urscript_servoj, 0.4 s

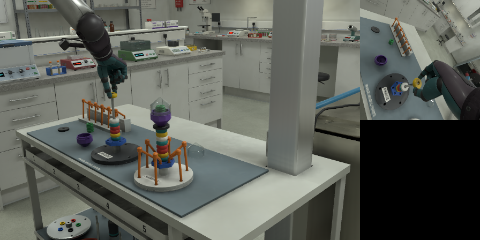R joints 42 39 1 102 58 42 -126, 483 -229 226, 5 -7 -100, 80 59 0, 15, tips 16 26 124, 15 68 126, 7 44 68, -10 42 61, -21 41 55. Torso joints 900. Base. Camera -159 -1251 486, 64 71 -29, 73 -68 -3
servoj([0.7389, 0.6852, 0.0129, 1.7790, 1.0165, 0.7341, -2.1970])
rq_move(215)
set_thumb([0.016, 0.026, 0.124])
set_index([0.015, 0.068, 0.126])
set_middle([0.007, 0.044, 0.068])
set_ring([-0.010, 0.042, 0.061])
set_little([-0.021, 0.041, 0.055])
set_torso([0.900])
set_base([0.000, 0.000, 0.0000])

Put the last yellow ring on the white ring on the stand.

servoj([0.7170, 0.8316, -0.0457, 1.5884, 0.8948, 0.9608, -1.9565])
rq_move(255)
set_thumb([0.015, 0.031, 0.123])
set_index([0.015, 0.063, 0.125])
